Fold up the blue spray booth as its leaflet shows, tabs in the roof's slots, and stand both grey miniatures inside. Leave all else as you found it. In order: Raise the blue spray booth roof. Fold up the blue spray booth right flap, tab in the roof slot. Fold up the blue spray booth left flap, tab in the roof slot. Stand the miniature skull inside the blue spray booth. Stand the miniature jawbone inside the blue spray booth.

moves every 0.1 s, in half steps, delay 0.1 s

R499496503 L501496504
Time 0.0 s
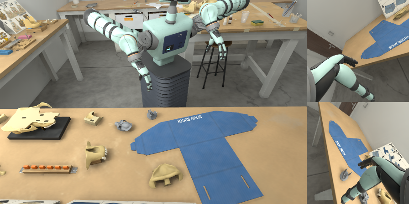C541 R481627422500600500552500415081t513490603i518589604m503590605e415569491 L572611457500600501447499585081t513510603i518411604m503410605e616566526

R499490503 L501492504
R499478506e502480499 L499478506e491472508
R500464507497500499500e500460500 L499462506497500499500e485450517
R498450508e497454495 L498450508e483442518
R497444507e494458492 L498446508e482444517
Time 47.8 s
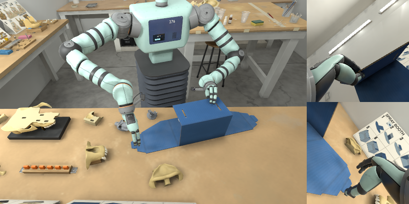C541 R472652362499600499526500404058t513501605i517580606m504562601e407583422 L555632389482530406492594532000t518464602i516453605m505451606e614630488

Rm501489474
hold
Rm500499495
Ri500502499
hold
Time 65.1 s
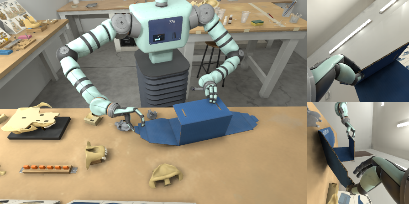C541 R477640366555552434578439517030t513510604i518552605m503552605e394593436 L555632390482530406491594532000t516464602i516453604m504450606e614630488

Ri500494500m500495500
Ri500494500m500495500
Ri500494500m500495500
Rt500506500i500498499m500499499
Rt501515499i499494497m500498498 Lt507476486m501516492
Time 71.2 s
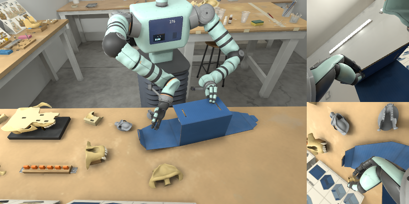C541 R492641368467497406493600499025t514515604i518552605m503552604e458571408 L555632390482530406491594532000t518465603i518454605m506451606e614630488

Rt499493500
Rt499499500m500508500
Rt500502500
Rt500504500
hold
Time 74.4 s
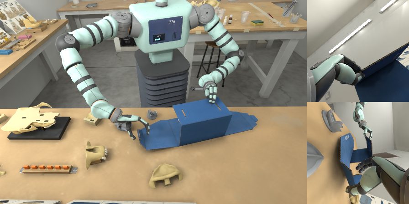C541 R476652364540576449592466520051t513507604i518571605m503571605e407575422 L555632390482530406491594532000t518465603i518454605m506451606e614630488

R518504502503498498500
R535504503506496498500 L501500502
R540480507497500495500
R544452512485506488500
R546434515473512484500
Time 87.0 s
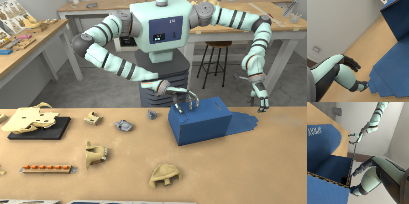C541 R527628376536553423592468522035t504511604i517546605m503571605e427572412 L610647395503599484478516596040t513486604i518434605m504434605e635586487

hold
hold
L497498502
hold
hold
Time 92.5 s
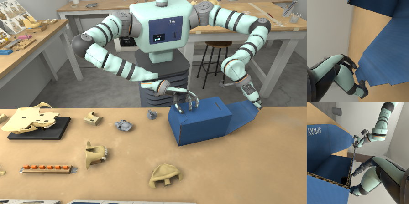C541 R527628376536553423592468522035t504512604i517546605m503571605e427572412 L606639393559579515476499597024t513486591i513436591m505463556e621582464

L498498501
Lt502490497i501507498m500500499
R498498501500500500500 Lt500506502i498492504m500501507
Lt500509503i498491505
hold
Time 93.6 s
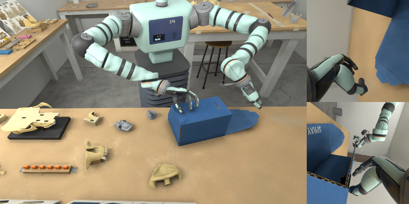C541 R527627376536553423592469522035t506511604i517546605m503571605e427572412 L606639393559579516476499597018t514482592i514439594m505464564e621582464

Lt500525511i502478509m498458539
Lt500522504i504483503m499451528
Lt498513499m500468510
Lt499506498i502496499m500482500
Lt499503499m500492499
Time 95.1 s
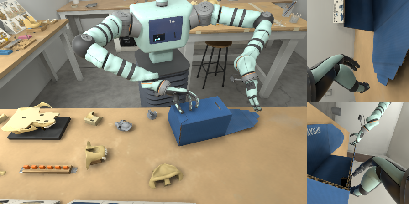C541 R527628376536553424592468521035t503511603i517546605m503571605e428573412 L611644394549580464542514590047t513490604i517430605m503431605e635582486

L519514507484560505500t500496500i500503500m500502500
L520514508485558503500t500502500i500501500m500501500
L520516508485558503500
L522516507488560503500
L523516506488560503500
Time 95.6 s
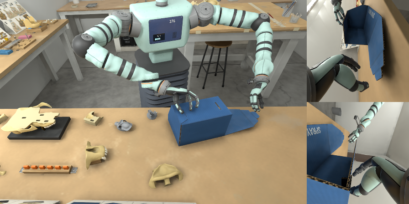C541 R527628376536553424592468521035t503511603i517546605m503571605e428573412 L614648395518574435582526552043t513488604i517433605m503432605e638587498

L519514504486554504500t500501500
L511508502491532504500
hold
L497498499500502500500
hold
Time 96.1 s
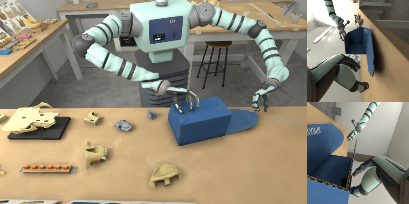C541 R527628376536553424592468521035t503511603i517546605m503571605e428572412 L617651395494568427593531521044t513489604i517433605m503432605e636596496

hold
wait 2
L486518504500498500500
L476540507
L476540504500498500500
L481530500
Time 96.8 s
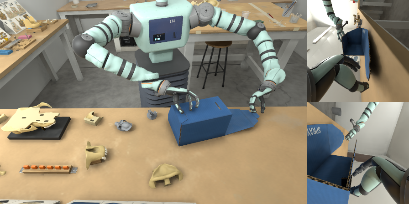C541 R527628376536553424592468521035t503511603i517546605m503571605e428573412 L615655396494568427593531522044t513489604i517433605m503432605e636599496

L480512499
L476498497
L481484496497498502500
L486472497493498504500
L493466500491498508500
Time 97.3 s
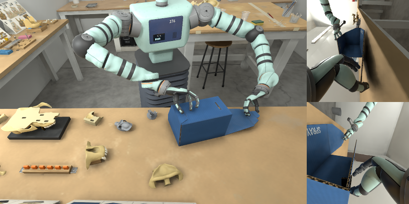C541 R527628376536553424592468521035t503511603i517546605m503571605e428572412 L609658395495568427592532523044t513489604i517433605m503432605e635602496

L493464500490498514500
L494464499489498517500
L496462498489498519500
L496462498489496519500
L494462499488496518500
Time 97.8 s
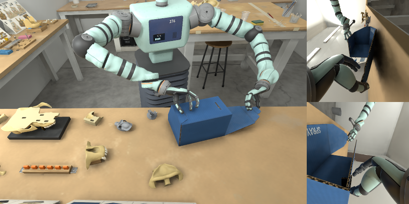C541 R527628376536553424592468521035t503511603i517546605m503571605e428573412 L608649395488560421587545521044t513489604i517433605m503432605e635603500

L490462499488496518500
L490466499488496518500
L494478499t499499500
L497490499498498504500
hold
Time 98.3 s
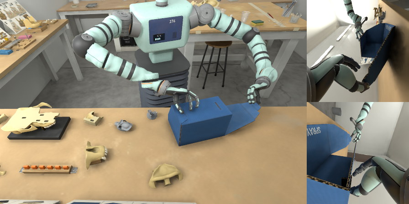C541 R527628376536553424592468521035t503511603i517546605m503571605e428573412 L606640394483550415578559519044t513489604i517433605m503432605e635607503

hold
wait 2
Li500505500m500505500
hold
Li500505500m500505500
Li500505500m500505500
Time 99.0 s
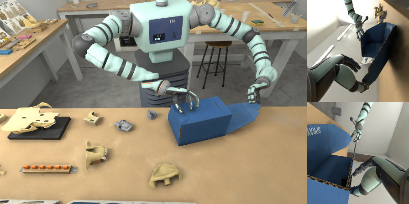C541 R527628376536553424592468521035t503511603i517546605m503571605e428573412 L606640394483550415577560520041t513489604i517436605m503436605e634607503

Li500505500m500505500
Li500505500m500505500
Li500505500m500505500
Li500505500m500505500
Li500505500m500505500
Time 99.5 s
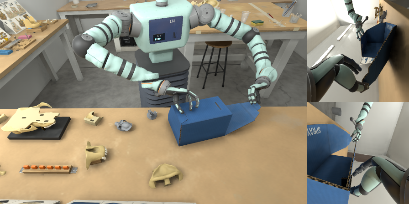C541 R527628376536553424592468521035t503511603i517546605m503571605e428573412 L606640394483550415577560520034t513489604i517443605m503443605e634607503

Li500505500m500505500
Li500505500m500505500
Li500505500m500505500
Li500505500m500505500
Li500505500m500505500
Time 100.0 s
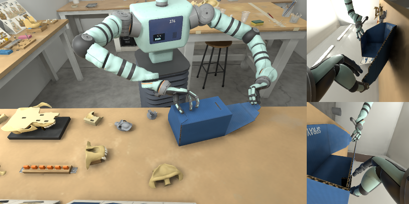C541 R527628376536553424592468521035t503511603i517546605m503571605e428573412 L606640394483550415578560520026t513489604i517451605m503451605e634607503

Li500506500m500505500
Lt500494500i500502499m500501499
Lt501485498i500506497m500502498
Lt502475495i499512493m500504497
Lt503472491i499513491m501507496
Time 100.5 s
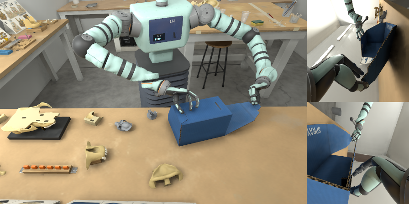C541 R527628376536553424592468521035t503511603i517546605m503571605e428573412 L606640394483550415578560520014t513484604i517459605m503456604e634607503

Lt502480493
Lt502481493i499515493m500507498
Li498516493m500506499
L498498501t502481493i498517491m500507498
L500500500t502478491i497518489m501508497
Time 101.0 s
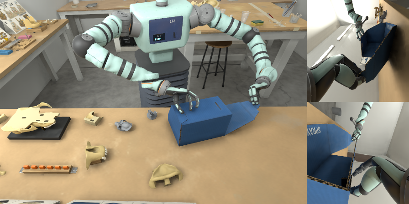C541 R527628376536553424592468521035t503511603i517546605m503571605e428573412 L606640394483550415577560520000t513473603i517463604m503463602e635607504

L502502499t502476491m500508497
L503502501
L503500501
L503500501
L504500502
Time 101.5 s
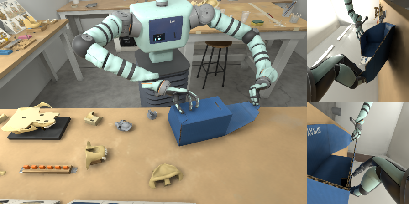C541 R527628376536553424592468521035t503511603i517546605m503571605e428573412 L607641394483550415577560519000t513474604i517464603m504465603e634607503

L502500503
L502498503
hold
hold
hold
L496496501503500476500
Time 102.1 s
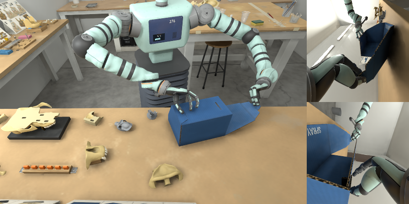C541 R527628376536553424592468521035t503512603i517546605m503571605e428573412 L608641395483550415577560519000t514474604i517464603m504465603e634608504

L490496499508500451500i497516490m501507495
L487494499513500443500
L484494498513500443500
L484496498512500442500
L484496498511500445500
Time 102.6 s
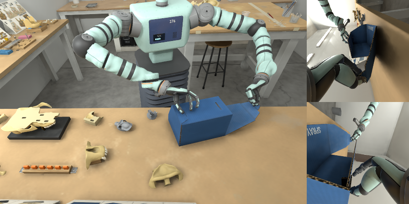C541 R527628376536553424592468521035t503512603i517546605m503571605e428573412 L606641394505558419594524523000t514474604i517464603m504466603e638593501

L484498498511500445500t501474489i497515491
L483498497512500446500
L484498498512500446500
L487500499515500442500e416374395
L492500498516500441500e401398398
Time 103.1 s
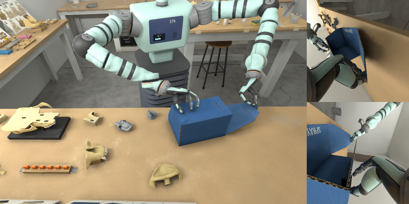C541 R527628376536553424592468521035t503511603i517546605m503571605e428573412 L603641394535554423593472523000t514475604i517465603m504466603e631562482

L493500500514500441500e396424408
L493502500514500441500e402452421
L496504501516500441500e415478434
L496506501515500442500e423494441
R501504502 L493506500515502442500e425506444
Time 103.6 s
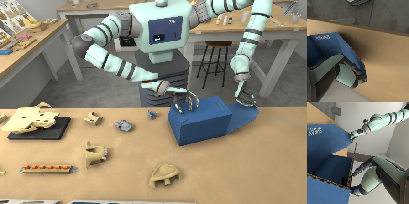C541 R527628376536553424592468521034t503512603i517546605m503571605e428573412 L602642393558539428569429517000t515474604i518464603m504466602e608544461

L493506500515502442500i497514492m501506496e436520451
L493506500513500443500e450536457
L494508502513500443500e460546462
L494506502512502446500e472552468
L483500499510502460500t497474489e480544477
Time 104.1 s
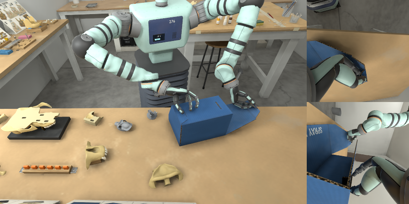C541 R527628376537553424592468522033t503513603i517546605m503571605e428573412 L602643393571509430516401504000t516474604i518464603m504467602e593550449

L469496497505500478500e487532484
L460498493502500489500e487530487
L453502490502500492500e484530487
L465502494e492524491
Le498510497
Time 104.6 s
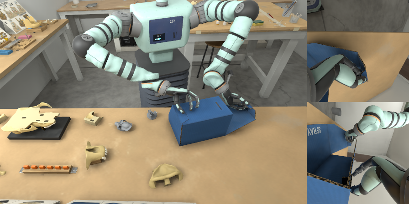C541 R527628376537553424592468522033t504513603i517546605m503571605e428573412 L594643392572497430494400498000t515474604i518464603m504467602e589559445

hold
L498498501
Lt498479492i498512494m501505497
Lt499492498i499504498m500502499
Lt500501500i500499500m500499500e511510502
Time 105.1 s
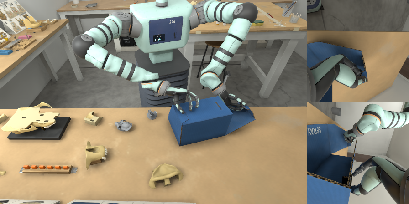C541 R527628376537553424592468522032t504514603i517546605m503571605e427573412 L592643391572496430493400499000t515475604i517464603m504467602e589560444

Lt500501500
Lt500501499i501498501m499498500
Lt499501499i501496501m500497500
L498496501t499503500i501492502m500493501
Lt498507500i500480501m499482503
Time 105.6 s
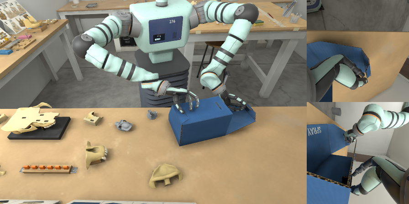C541 R527628376537553424592468522032t504514603i517546605m503571605e427573412 L592643391572496430494400499002t516478604i518463604m504464602e590561445

Lt498512501i501476502m499481503
Lt498515500i500478500m500476501
Lt499514500i500480500m500483501
Lt499508500m500486500
Lt499502500m500492500
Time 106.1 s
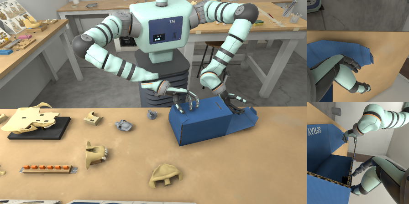C541 R527628376537553424592468522032t504514603i517546605m503571605e428573412 L592643391572496430494400499049t513495605i518433606m503435605e590561445

Lt499498500
Lt500496500
Le506506501
L500496500e511510502
Le514514503
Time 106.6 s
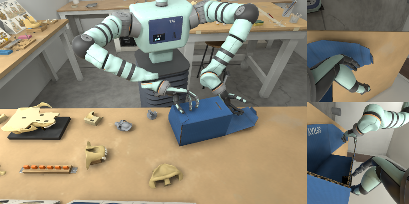C541 R527628376537553424592468522032t504514603i517546605m503571605e428573412 L592643391572496430493400499052t513493605i518429606m503429605e591561445

L501496502
Le515510504
L498496501498500501500
L498492501494500521500e535496517
L500488500488500544500
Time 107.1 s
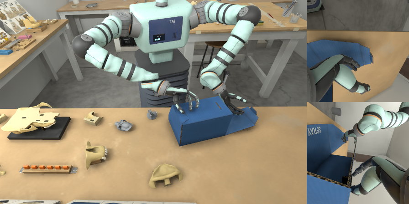C541 R527628376537553424592468522032t504514603i517546605m503571605e427573412 L592642391572498430496400499052t513493605i518429606m503429605e594563446

L503486501486500555500
L503484501487502557500
L501482502485502558500
L502482503485500558500
L509488503487500557500
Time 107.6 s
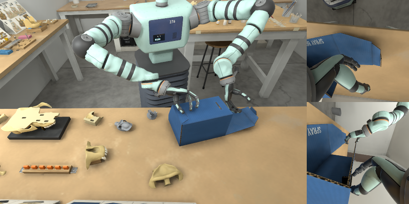C541 R527628376537553424592468522032t504514603i517546605m503571605e427573412 L592639391566525429546412512052t513493605i518429606m503429605e613560458

L519492504490500557500
L526494507491498559500
L532496508491498559500
L533498510493498558500
L533500510493498558500
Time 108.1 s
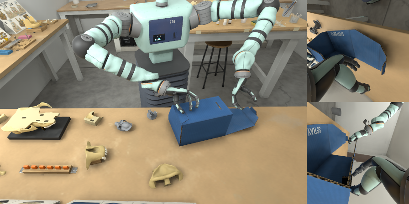C541 R527628376537553424592468522033t504514603i517546605m503571605e427573412 L598639393547550427584450520052t513493605i518429606m503429605e629563477

L533502507491496559500
L533506507491496559500
L526524507494500559500
L519542504495502558500e504550499
L514550503495502558500
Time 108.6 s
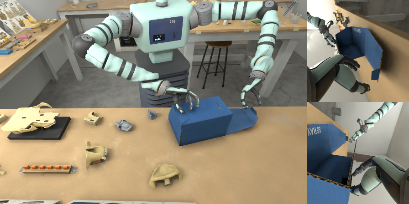C541 R527628376537553424592468522033t504513603i517546605m503571605e427573412 L605643394517564425597503524052t513493605i518429606m503429605e635569488

L511552502496502555500
L507532503497500535500
L501510502
hold
L496496501500500500500
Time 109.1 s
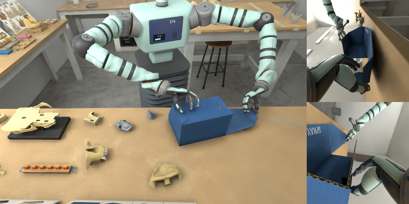C541 R527628376536553424592468522033t504513603i517546605m503571605e428573412 L607652394495564423591534523052t513493605i518429606m503429605e635582486

hold
L497498499
L486506497
L470512494499500503500
L461490492496500505500
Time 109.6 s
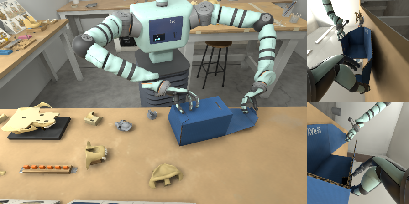C541 R527628376537553424592468522033t504513603i517546605m503571605e428573412 L605653394495564423591535523052t513493605i518429606m503429605e635583485

L460462493494498506500
L457434493492496506500
L451418492489496505500t500499500
L447418489488496508500e505490511
L440424485485496510500t500497500e502506506
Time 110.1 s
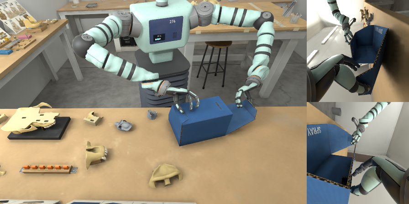C541 R527628376537553424592468522033t504513603i517546605m503571605e428573412 L594641392494559420589540523053t512494605i518429606m503429605e636582488

L430434484486496512500
L421444483491496511500t500497500
L415456480492498510500t501497500e486566486
L415466480493500512500t501497500e479550468
L442480488e484522472
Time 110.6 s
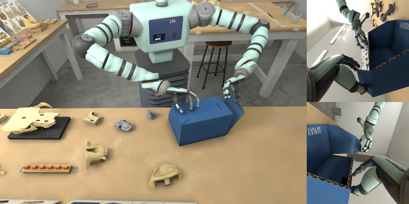C541 R527628376537553424592468522033t504513603i517546605m503571605e428573412 L573624386491550414583552521052t512493604i518429606m503429605e635591488

L476492497e494504487
hold
hold
hold
hold
L497496499
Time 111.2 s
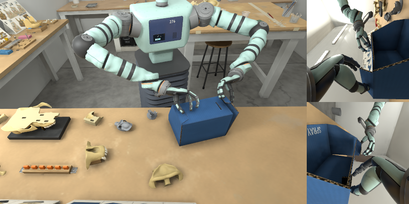C541 R527628376537553424592468522033t504513603i517546605m503571605e428573412 L568622385490549413582554521051t512492604i518429606m503429605e633593485

hold
L496496501t501499500
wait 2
Li500505500
Li500510500
Li501506501
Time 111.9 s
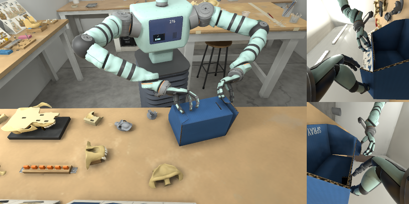C541 R527628376537553424592468522033t504513603i517546605m503571605e428573412 L567622385490549413582554521050t513492604i518429606m503429605e633593484

Li501507501
Li500507501
hold
Li499507500
Li499508499
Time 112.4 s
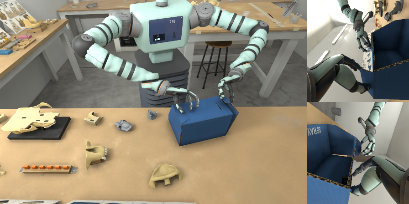C541 R527628376537553424592468522033t504513603i517546605m503571605e428573412 L568622385490549413582554521044t513492604i519442607m503429605e633593484

Li500509499
Li500509499
Li500508498
Li499510497
hold
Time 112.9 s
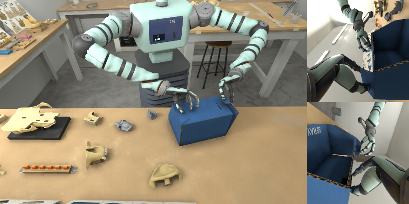C541 R527628376537553424592468522033t504513603i517546605m503571605e428573412 L567622385490549413582554521039t513492604i518453606m503429605e633593484

L494500499501500494500t501499500i500504499
L486504497503502483500t502499500i500501500
L483508497507502474500i500499501
L487510499510500467500t502500500
L492512498510500465500
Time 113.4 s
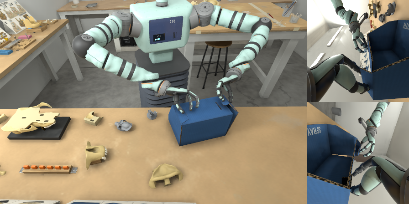C541 R527628376537553424592468522033t504513603i517546605m503571605e428573412 L566623384495551414588544521037t512492604i518457605m503429605e632584479

L494512499510500467500
L494512499509498470500
L493510500508500473500
L493508500506500477500
L490506499504500488500
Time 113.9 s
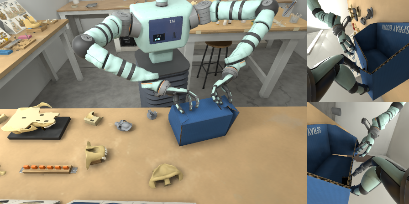C541 R527628376537553424592468522033t504513603i517546605m503571605e428573412 L565626384510556418596517523038t511493604i518456606m503429605e623562469

L490504499504500495500t502498500
L493504500t502496500
L490504499
L490502499
L489502498
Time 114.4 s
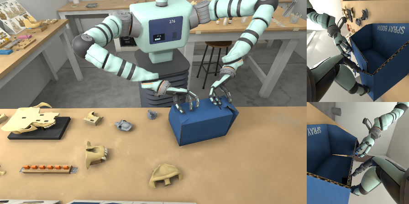C541 R527628376537553424592468522033t504513603i517546605m503571605e428573412 L563627384516557419597507524040t510495604i517457605m503429605e619557465

L489502498501500504500
L489500498499500506500
L489500498499500506500
L488500496500500507500
L488502496499502510500
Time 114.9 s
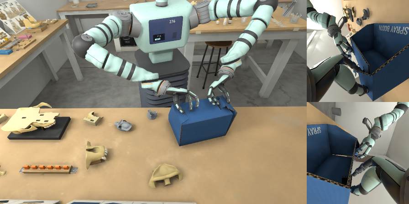C541 R527628376537553424592468522033t504513603i517546605m503571605e428573412 L561627384515557419597508524039t509495604i518456606m503429605e618557464

L489502498498502511500
L489502498496500512500i500502499
L488502496496500512500
R499498498500500500500 L499498498500500500500
hold
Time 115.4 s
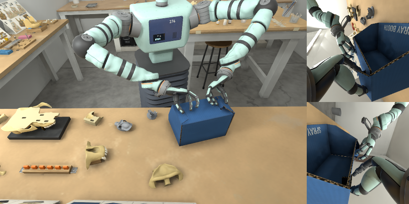C541 R527628376537553424592468522033t504513603i517546605m503571605e428573412 L559627383511556418596516524038t507494603i518458605m503429605e620562465

L497500499i500501500
R498502501
hold
Lt504497500
R498504501503500498500 L492504498500502507500
R497506502505502497500 L485510496498502516500
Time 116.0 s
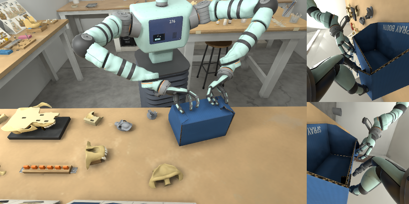C541 R527627376536553423592468522034t506513604i517546605m503571605e428572412 L560627383513556418596514524037t509493604i518458605m503429605e619560465

R497508502 L485510496498502516500
Lt508499501
R497506499503500498500 L492506496
R498500497500500500500 L499500498500500500500
L499498498
